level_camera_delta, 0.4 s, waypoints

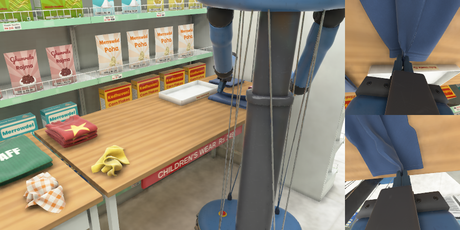R 557 582 1652, -16 99 -2, 71 13 69, 5. L 309 606 1808, -27 96 0, -71 -20 -68, 8. Base. Camera 1454, -1 40 92, 100 1 0

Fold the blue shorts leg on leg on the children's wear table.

R516529520486499505502 L506513507495501508499 B500500500
